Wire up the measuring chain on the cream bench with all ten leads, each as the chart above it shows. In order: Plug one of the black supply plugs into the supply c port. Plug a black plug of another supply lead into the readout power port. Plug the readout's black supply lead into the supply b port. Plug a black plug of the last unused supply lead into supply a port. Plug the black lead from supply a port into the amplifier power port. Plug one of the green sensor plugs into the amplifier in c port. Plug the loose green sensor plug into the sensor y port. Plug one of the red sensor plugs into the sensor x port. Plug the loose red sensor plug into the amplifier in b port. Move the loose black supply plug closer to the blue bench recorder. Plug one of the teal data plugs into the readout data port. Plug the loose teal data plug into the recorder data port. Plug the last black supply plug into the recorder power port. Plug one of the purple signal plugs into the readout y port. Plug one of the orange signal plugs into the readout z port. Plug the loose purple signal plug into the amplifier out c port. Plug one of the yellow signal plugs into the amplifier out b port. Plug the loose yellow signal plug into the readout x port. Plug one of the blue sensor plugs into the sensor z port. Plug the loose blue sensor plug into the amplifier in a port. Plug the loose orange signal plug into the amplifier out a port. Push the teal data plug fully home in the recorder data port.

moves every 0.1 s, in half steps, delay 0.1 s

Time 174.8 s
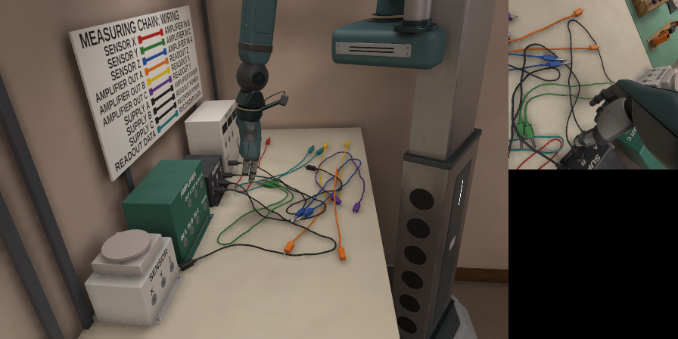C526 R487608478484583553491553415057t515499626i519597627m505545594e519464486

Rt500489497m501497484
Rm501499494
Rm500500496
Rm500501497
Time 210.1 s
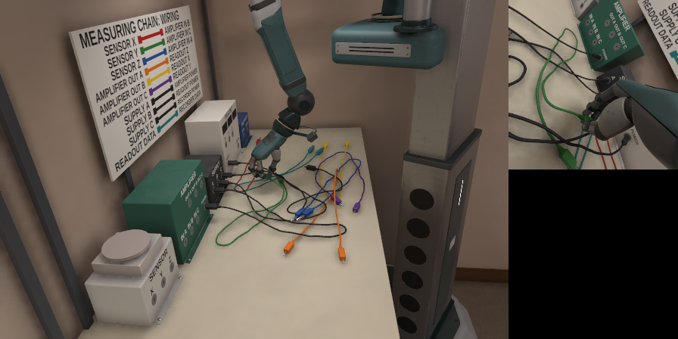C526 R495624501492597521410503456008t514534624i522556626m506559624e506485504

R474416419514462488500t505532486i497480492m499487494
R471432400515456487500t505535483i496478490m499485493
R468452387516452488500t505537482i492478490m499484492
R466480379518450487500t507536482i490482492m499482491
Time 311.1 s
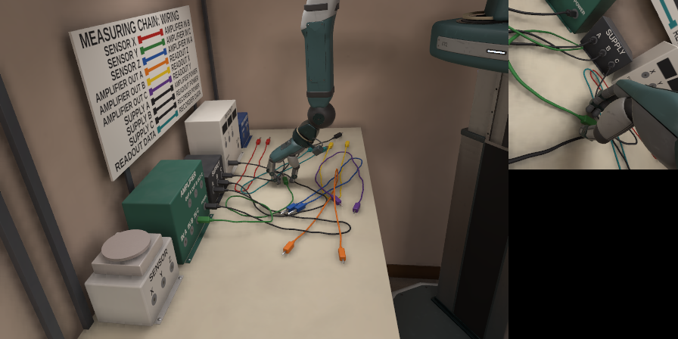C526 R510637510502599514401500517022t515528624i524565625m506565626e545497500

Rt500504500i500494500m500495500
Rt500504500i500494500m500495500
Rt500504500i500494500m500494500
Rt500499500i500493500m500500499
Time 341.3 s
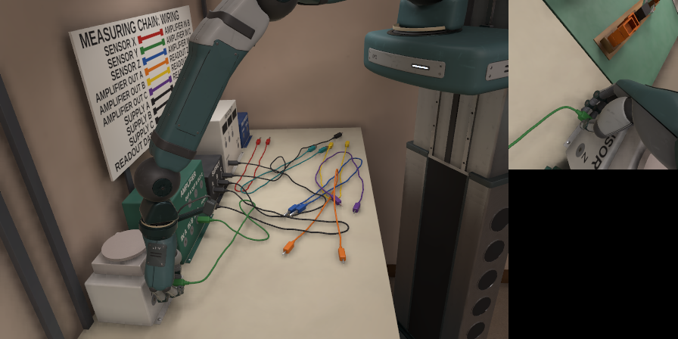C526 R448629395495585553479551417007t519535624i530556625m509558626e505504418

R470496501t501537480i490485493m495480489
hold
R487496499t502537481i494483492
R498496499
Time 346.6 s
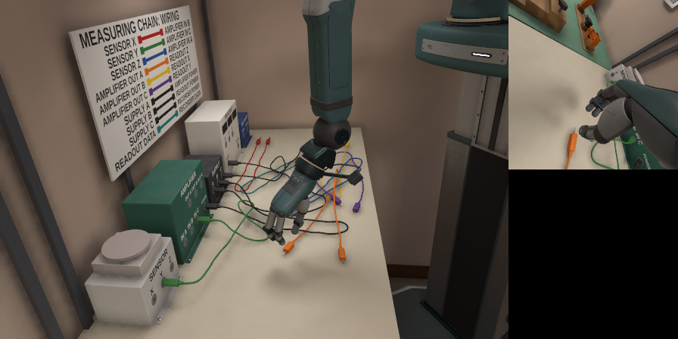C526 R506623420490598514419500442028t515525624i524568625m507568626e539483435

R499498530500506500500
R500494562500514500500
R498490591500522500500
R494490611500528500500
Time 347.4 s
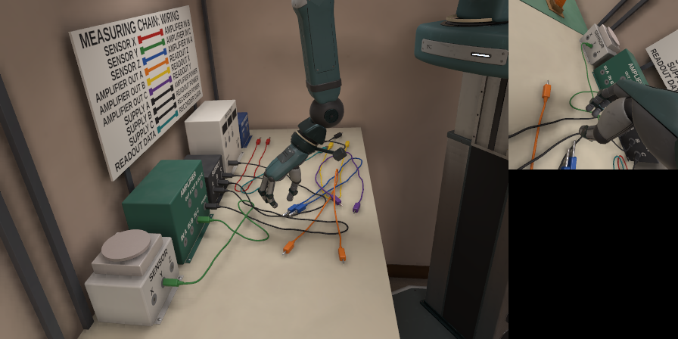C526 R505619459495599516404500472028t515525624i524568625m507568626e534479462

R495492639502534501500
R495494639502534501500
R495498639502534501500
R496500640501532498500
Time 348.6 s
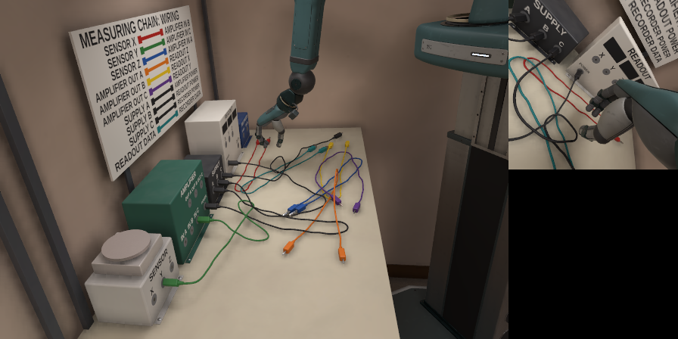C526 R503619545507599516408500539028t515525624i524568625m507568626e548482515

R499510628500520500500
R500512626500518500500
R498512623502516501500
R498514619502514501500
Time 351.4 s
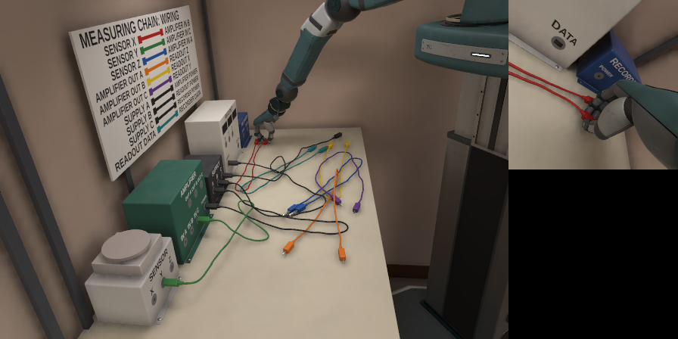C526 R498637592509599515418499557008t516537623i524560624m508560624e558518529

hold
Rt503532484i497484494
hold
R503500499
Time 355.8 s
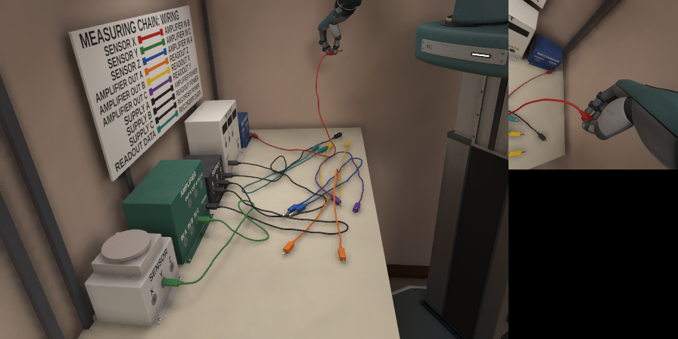C526 R557558578513598512435500576008t515536623i523560625m505559624e594432509

R460502408500482500500t503532484i498484493m500484491
R466502425498486499500
R476502446497490501500
R486500474
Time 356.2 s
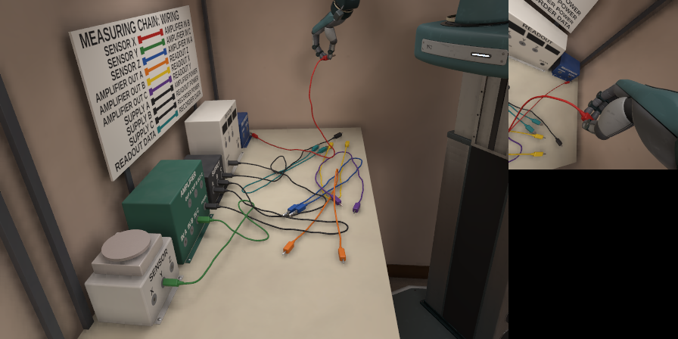C526 R551558562512598513427500569008t515536623i524559624m507559624e592429502

R493500491t502527487i498487495m499486493
Rt501522491i498490497m499488495
hold
Rm499488494
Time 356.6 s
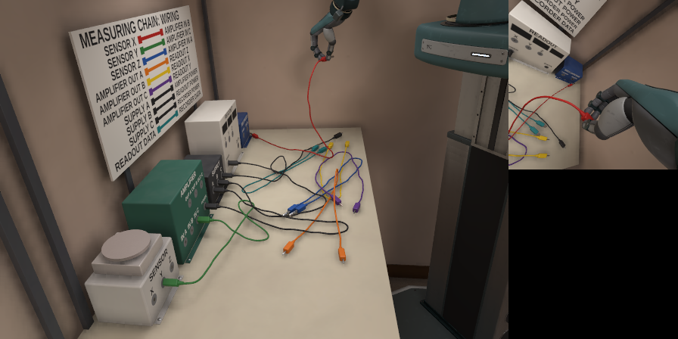C526 R550558561511599513427500568008t515536623i523560625m506559625e592429501

R500500500
hold
B505500500
B517500501
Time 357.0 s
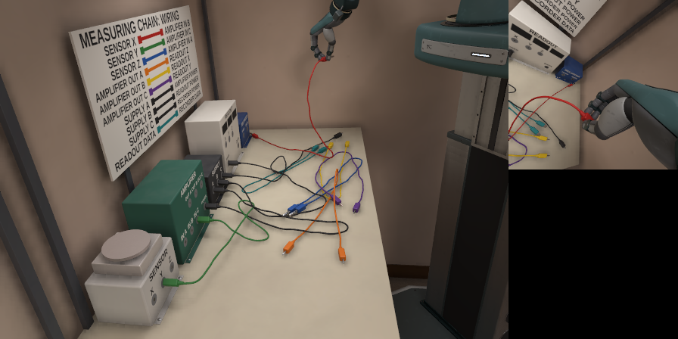C526 R549558561511599513427500568008t515536623i523559625m507559625e591429501

B532500501
R493502497501498498500 B545500502
B552500503
B552500503
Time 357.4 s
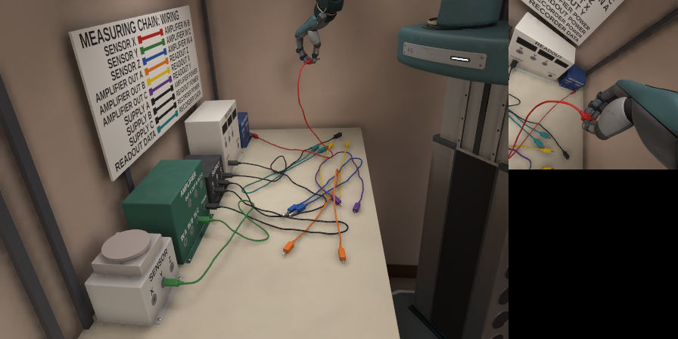C526 R532558554512598513426500567008t515536623i523559625m507559625e574429495

B547500502
R504498501 B537500502
B523500501
hold
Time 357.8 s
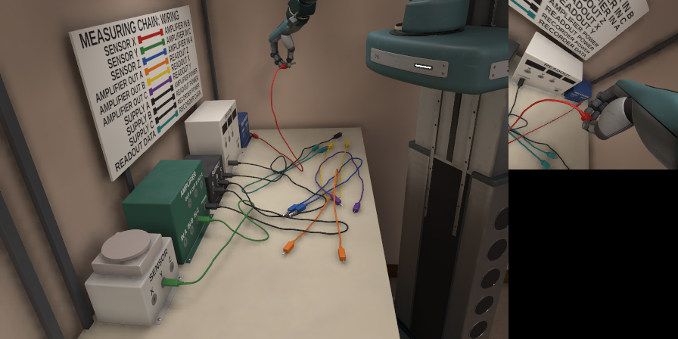C526 R516558548512598513426500567008t515536623i523559625m507559625e559429489

hold
hold
hold
hold
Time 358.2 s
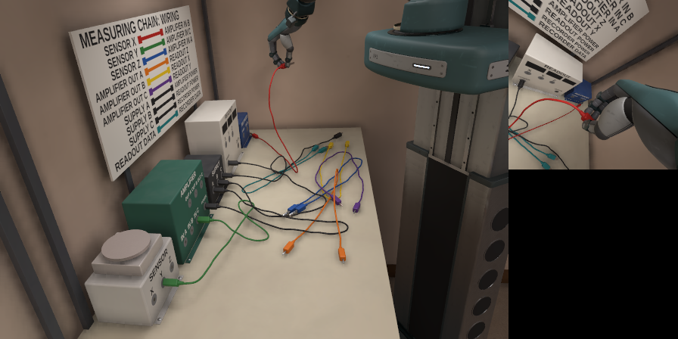C526 R516558548512598513426500567008t515536623i523559625m507559625e559429489

hold
hold
R490506477500494500500
R476516450500488500500
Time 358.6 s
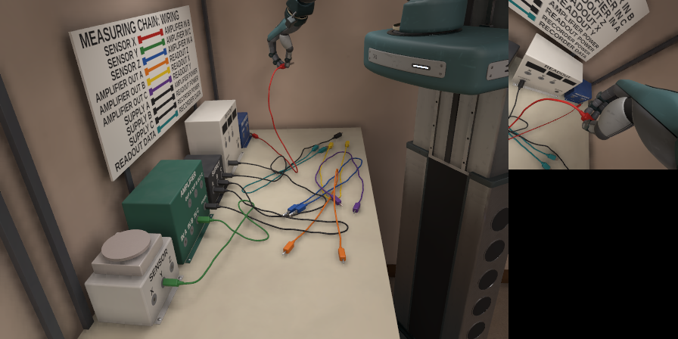C526 R516559546512598513425500566008t515536623i523559625m507559625e558429488

R466522427500482500500
R461528412500478500500
R457530402500474500500t502524490i499489496m499487494
R452532396500472500500t502527488i498487495m499485493
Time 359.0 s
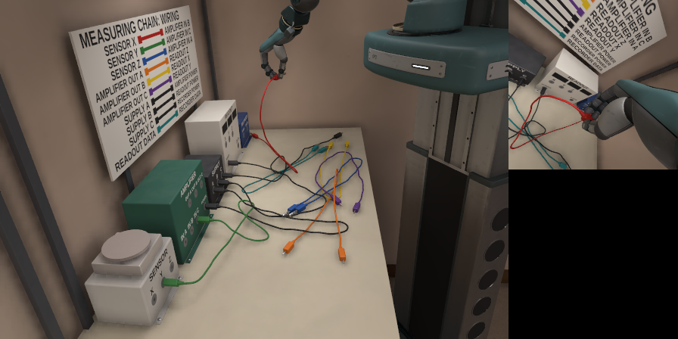C526 R508564529510598515415500553008t515536623i524559625m507559625e552430485

R449532392499470502500t503531485i498486494m498483491
R449532392499470502500t503532484i497485493
R450532391497468501500
R450532391498468499500t504532484
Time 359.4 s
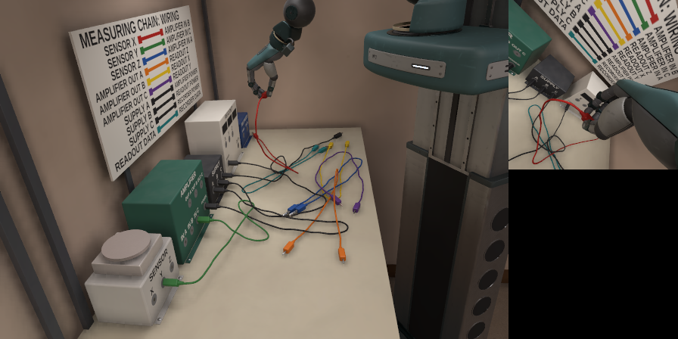C526 R498571507506598517405500532008t515536623i523559625m503558624e542434480

R450532391499466502500
R451532389499466502500
R460532388497468501500
R473532387497468501500
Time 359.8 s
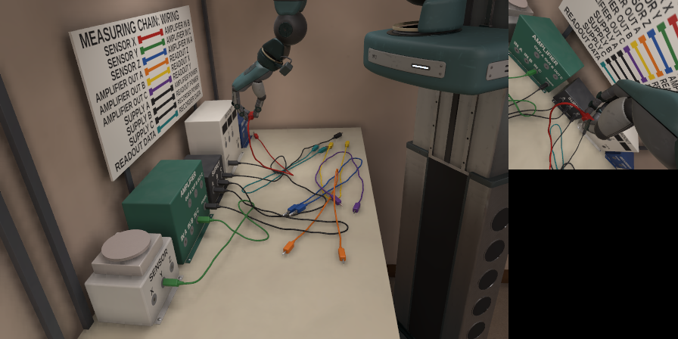C526 R489578484501598518400500508008t515536623i523559625m503558624e530439472

R489530384499468502500
R504528384498468499500
R516528382498468499500
R522528382497466501500
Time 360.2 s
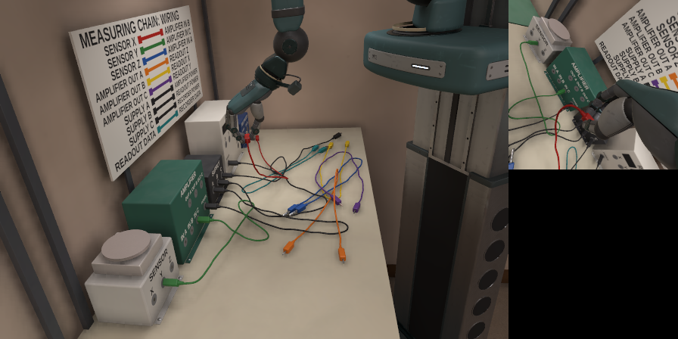C526 R489585461497598518401500484008t515536623i523559625m503558624e522444459

R527528382499466502500
R528528382498464499500
R527528382498464499500t503532484
R528528382497464501500
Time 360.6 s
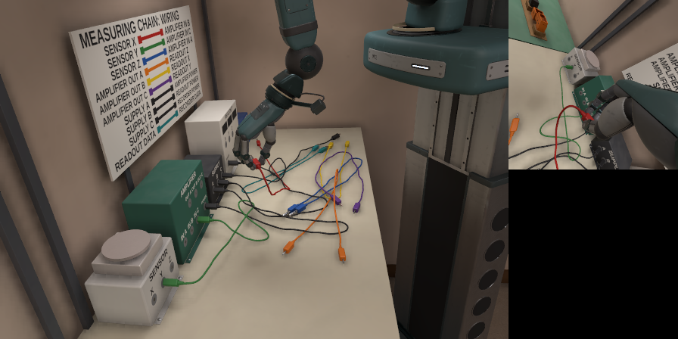C526 R494591437493598517409500459008t515536623i523559625m503558624e517450442

R538528386497464501500
R548526392498464499500
R561526399498464499500
R573526406498464499500
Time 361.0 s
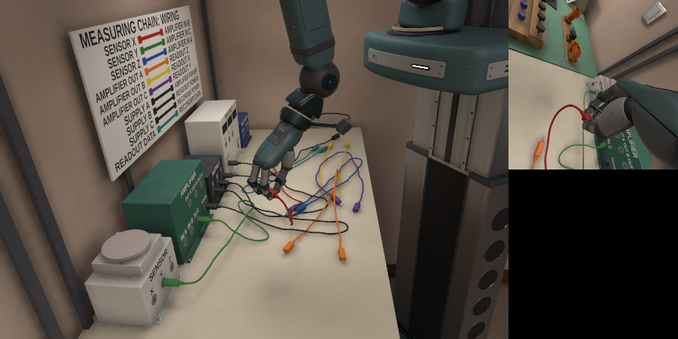C526 R504597414488598514423500436008t515536623i523559625m503558624e519457423

R581526413498464499500
R586526417498462499500
R587524420498462499500
R581522424498464499500
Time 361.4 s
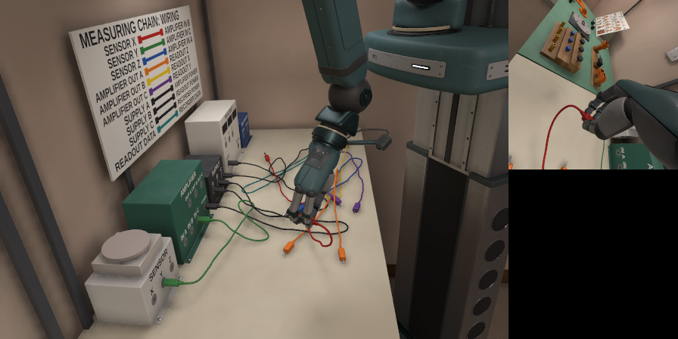C526 R521602397485598510444500417008t515536623i523559625m503558624e527464404

R568520436498470499500t502532484i498484493
R553516452498478499500
R532508472498488499500
Rt502529486i497486494
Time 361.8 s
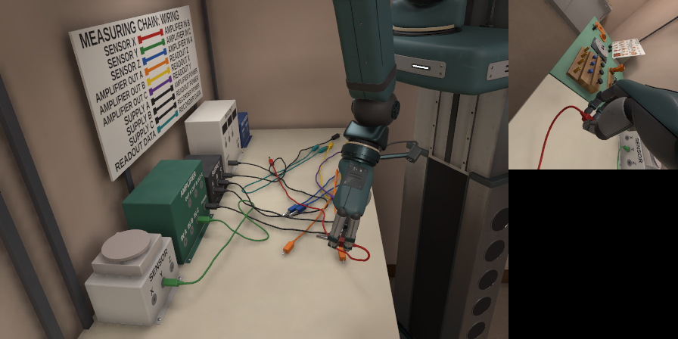C526 R531605388483598507458500409008t514536623i524559624m503558624e534467394

Rt500523490i498489496m503487493
Rt500522491i498490496m503488494
hold
Rt501522491m500488494
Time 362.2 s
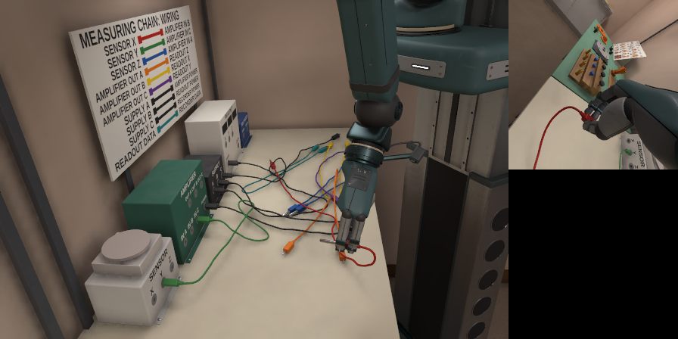C526 R532605387484598507459499409008t513536623i523558624m507559624e535468393

R496500499
R474500496508498501500
R443502491515498499500
R413504488522496498500t503526489i499489496m498486493
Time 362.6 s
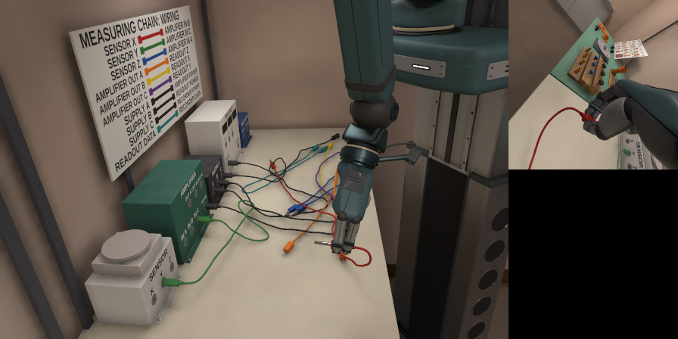C526 R526606386484598512459505409008t512536623i523558624m508560624e534465396

R389504487529494498500t504529486i498487495m497484492
R375504486530490494500t505532484i498486494m497483491
R368504485531486493500
R370510486529484492500t506532484m500482490
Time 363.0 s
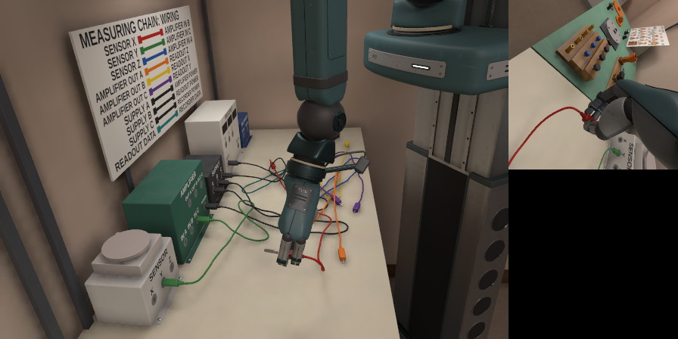C526 R500607383485593533467526409008t512536623i523558624m505560624e527463405

R376518488525484490500
R384532489521484489500
R392546490520484488500
R406554494514486491500
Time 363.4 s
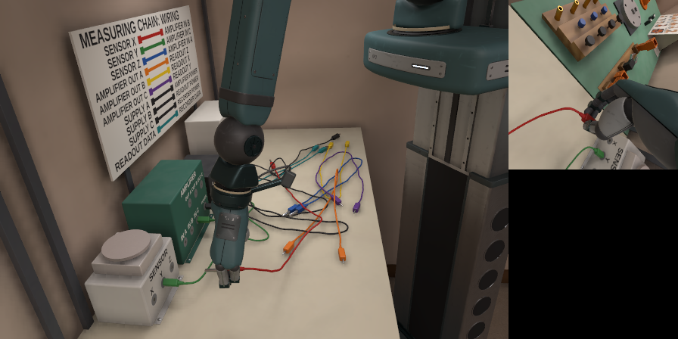C526 R475614381488587547481545412007t513536623i524557624m510560624e517477407

R420554497509490493500t507532484i497487495m495483491
R437548501505496498500
R453544505500502500500
R466536504
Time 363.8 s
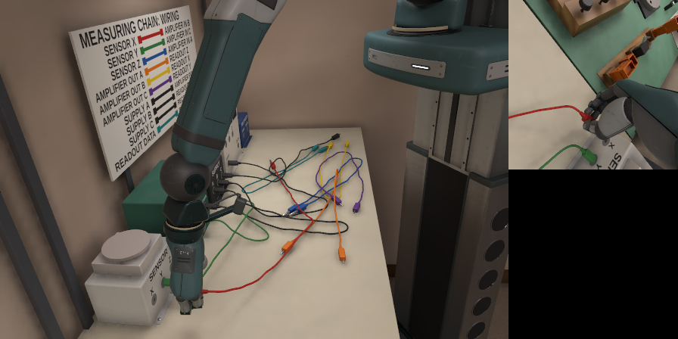C526 R460625381490585551486550414008t514537623i523559625m507560624e511495409

R475526503499502502500i498485493m499482490
R487514501
Rt506530486i497486494m496483491
Rt505524490i497491497m495486493
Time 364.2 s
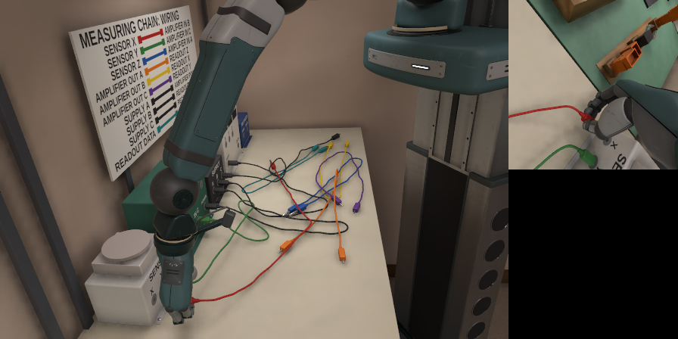C526 R457629382490585551485550414008t514536623i524558624m509559624e510500410

Rt505522491i498491497m497487494
R498500499
Ri499489496
R496500500
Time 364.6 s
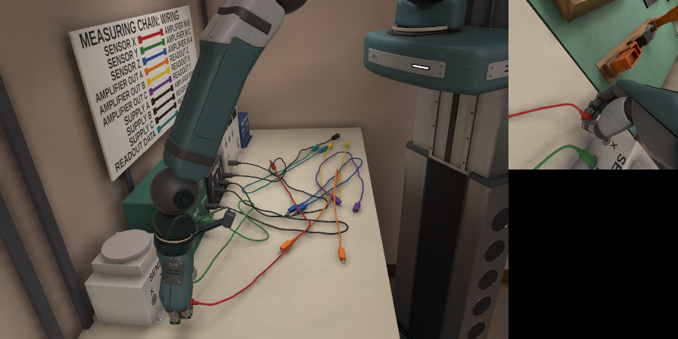C526 R457629382490585551485549414008t516536623i523560625m508559624e510500410

R491498501501500498500
R487500501501500496500
R486502503501500496500
R486500503
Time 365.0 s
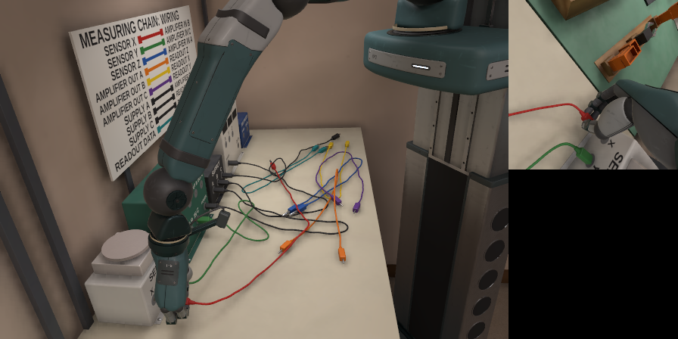C526 R455629382491585552486551415008t516536623i523560625m508559624e510503410

R489498502500500500500
R490500503
R490500503
R492500503t503524490i498488496
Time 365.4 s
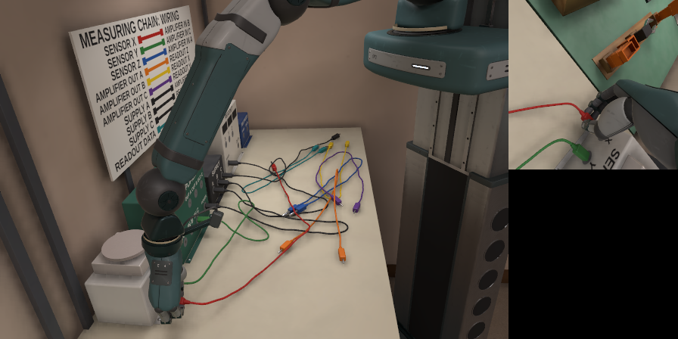C526 R453629383491585552486551415008t517536623i523560625m508559624e509504411

R490498503500500500500t503528487i498486494m498485492
R490498503t503531485i498484493m497484491
Rt503532484m497483491
hold
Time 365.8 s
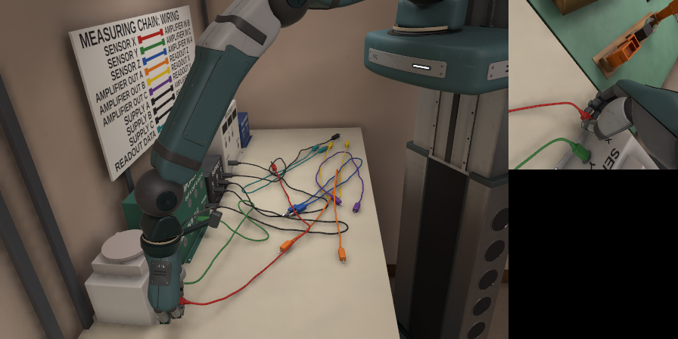C526 R452629383492585553486551415008t518536623i525559625m505558624e509505411

hold
hold
hold
R504498500
R514498497500498500500
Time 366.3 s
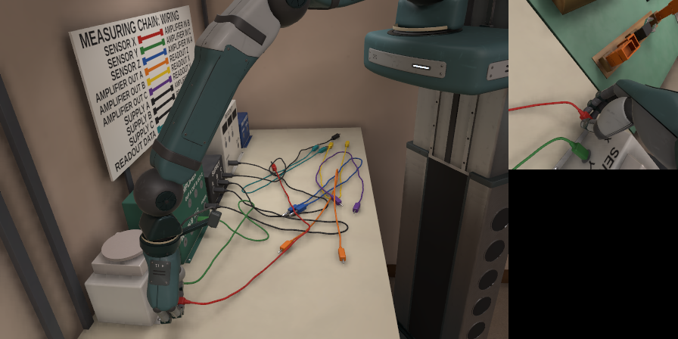C526 R452629383492585553486551415008t519536623i525559625m509558624e509505411

R521500495t500530486i496486495m496485493
R523500496500498500500t499523490i496490496m497488494
R514500497t499522491m498489494
hold
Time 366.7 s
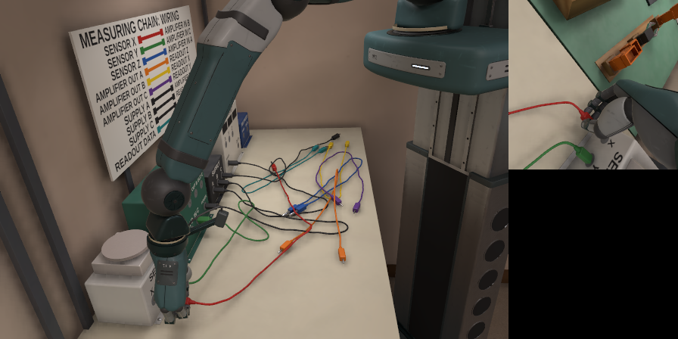C526 R456629382491585552487551415008t517536623i524560625m506558624e510502410

hold
hold
hold
R491502501501500498500
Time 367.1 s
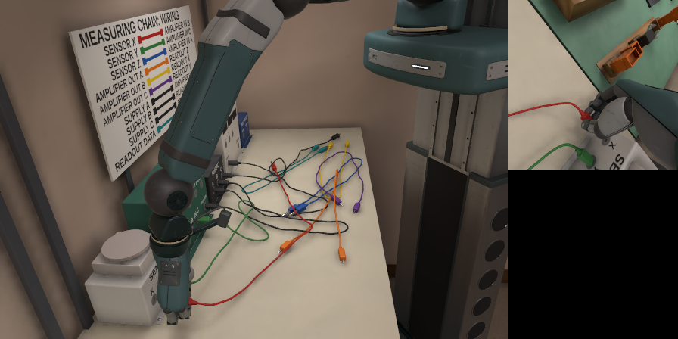C526 R456629382491585552487551415008t517536624i523560625m506558624e510502410

R482502502501500496500
R482502502
R486502503501500498500
R489498502
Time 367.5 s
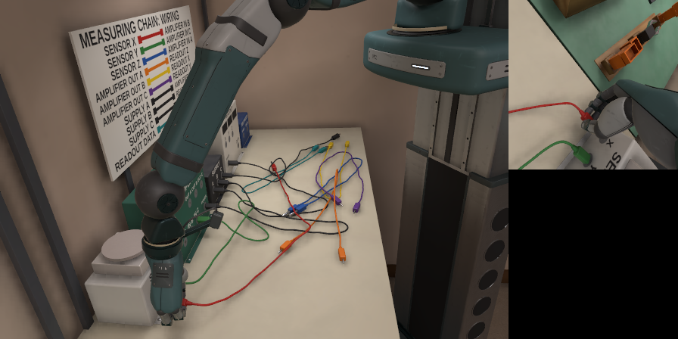C526 R453629382492584554488553416008t517536624i523560625m506558624e509506411

R492498503
R492500503
R492500503
Rt500524489i499489496m500488494
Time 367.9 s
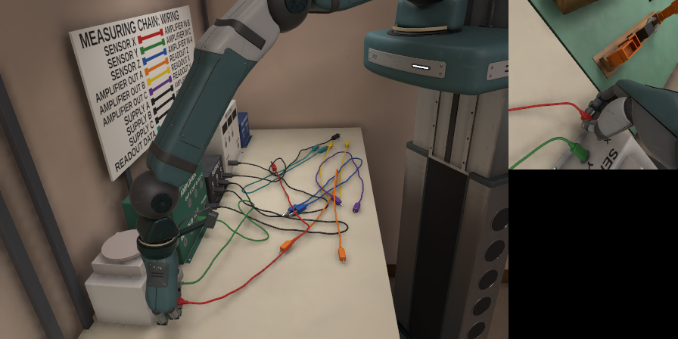C526 R451629383493584554488553416008t516536623i523559625m506559624e509507411

Rt500523491i499490497m500489495
R500498500
hold
Ri498490496m499488494
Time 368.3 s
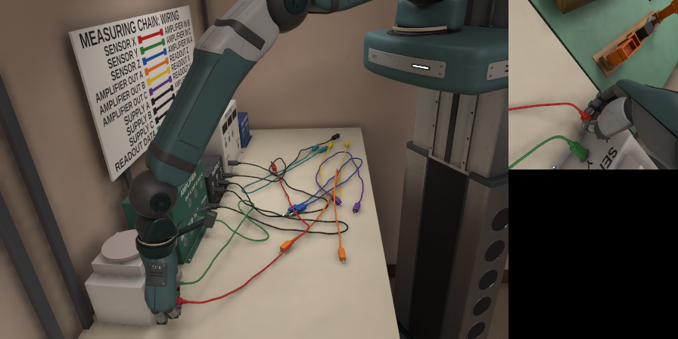C526 R451629383492584554488553416008t516536624i524560625m507559624e509507411

R500500500500500500500
hold
R497500501501498498500
R492498503
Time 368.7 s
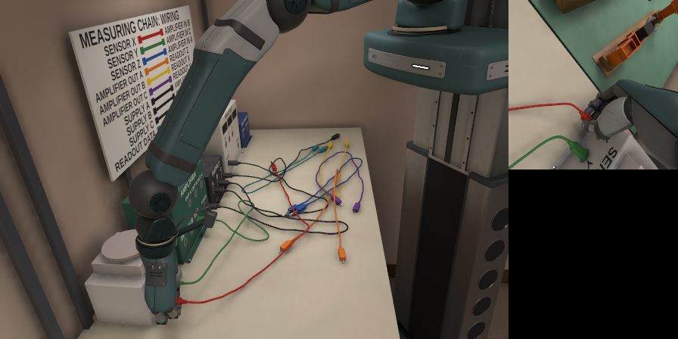C526 R451629383493584554489553416008t516536624i523559625m506559624e509508411

R488498504501498498500
R486498503
R481500504t500526488i498488495m499486493
R477500504t500529486i498486495m499485492
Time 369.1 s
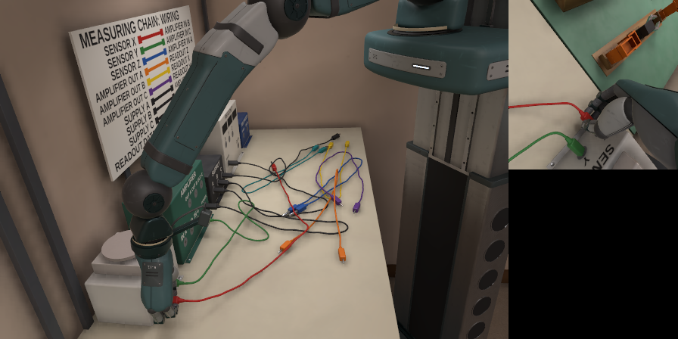C526 R449629383493583555490554416008t516536624i523560625m506559624e509509412

R477500504500500500500t501532483i498485494m499483491
R476498501
R473498502t499531484
R471496504t497531484
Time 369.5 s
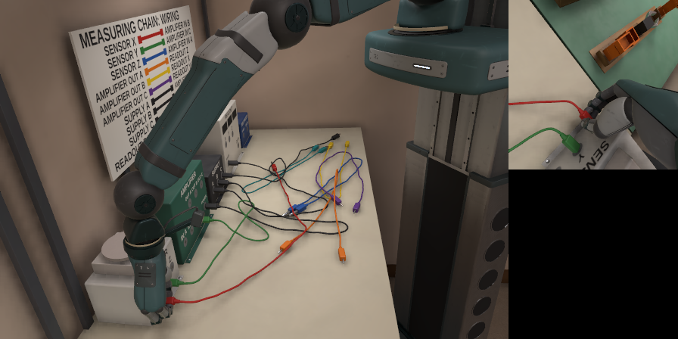C526 R446629384493583555490554417007t519537623i525560625m510559624e509515413

R478498502
hold
R498498499
R506500500
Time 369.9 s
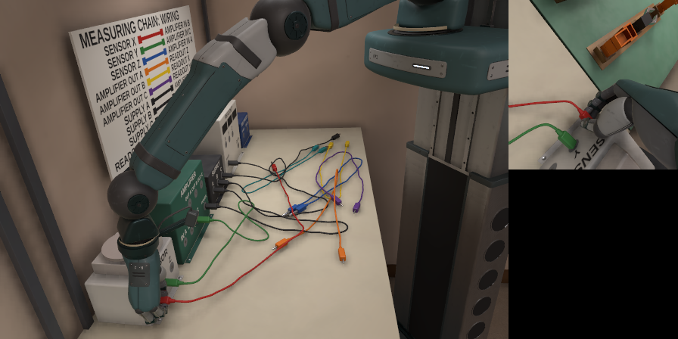C526 R444629384493583555490554417008t519537623i525560625m510559624e509516414

R506500500
hold
hold
Rt498525489i498489496m496486493
Rt499509497i499496499m498495498
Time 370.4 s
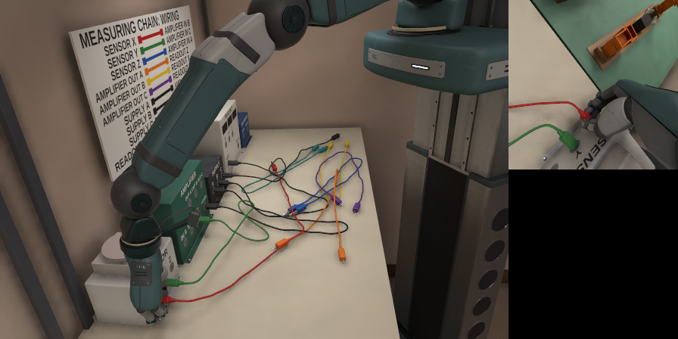C526 R445629384493583555490554416008t518536623i524559625m510559624e508514413

Rt500499500i500501500m500501500
Rt500497500i500503500m501503500
R500500500t500496500i500505500m502505500
Rt499494500i500506500m500505500
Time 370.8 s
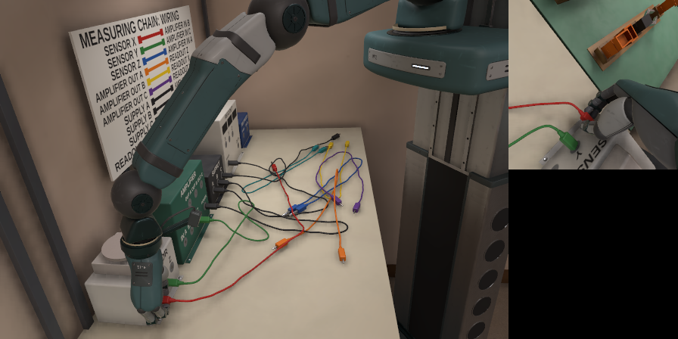C526 R445629384493583555490554416015t517533624i524563625m510562624e508514413

Rt498495500i500503500m498504500
Rm497502500
R502496501m497500501
R507488494500498500500
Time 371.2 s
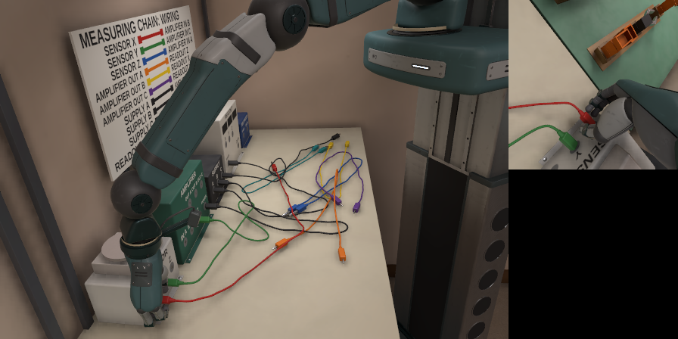C526 R445628384493583555490554416023t516528624i524566625m508566625e508513413

R517478485500496500500t499498501i499501501m499501501
R533464481500494500500
R547454484499494502500
R559452503497500503500
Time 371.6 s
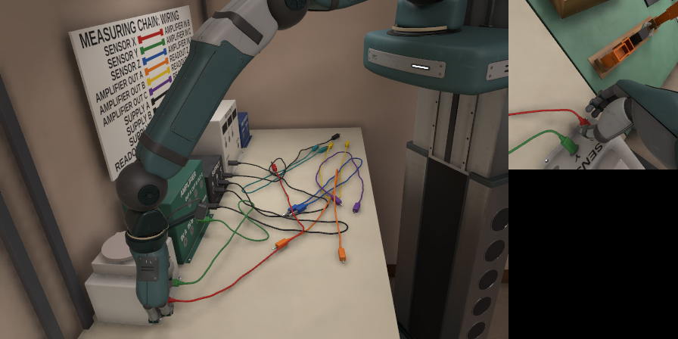C526 R451621380490584554493553416026t515526625i524567626m507567626e510501410

R566458530497510503500
R566472562494520504500
R562486590491530507500
R559492609490538509500
